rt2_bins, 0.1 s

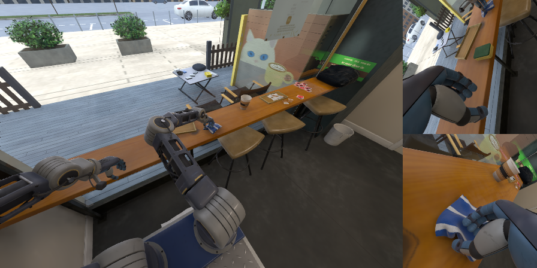R 756 -429 39, 0 -2 -100, 30 -95 2, 26, tips 13 20 105, 18 59 105, 3 59 105, -11 59 102. L 540 132 196, 0 0 -100, -75 67 0, 28, tips 12 -19 104, 18 -60 105, 3 -59 105, -10 -60 102. Head -28 46. Camera 133 -38 713, 61 -33 -72, -48 -88 0

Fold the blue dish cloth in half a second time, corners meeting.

0 128 129 122 128 128 128 173 128 128 128 128 128 128 128 128 128 128 128 128 128 128 128 128 128 128 166 128 128 128 128 128 128 128 128 128 128 128 128 128 128
